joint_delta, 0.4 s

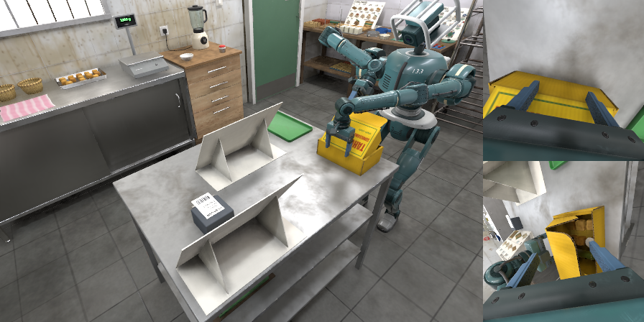R joints 128 23 -108 122 -105 74 9, 452 -42 1028, 68 3 -74, -74 -4 -68, 96. L joints 98 -8 -114 27 -64 86 34, 613 19 907, 0 0 -100, 3 -100 0, 90. Torso joints 318. Base. Camera 1543 588 1634, -46 -65 -60, -79 61 -6

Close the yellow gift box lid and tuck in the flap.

R500497500498500502501496 L500500500501500500500500 B500500500
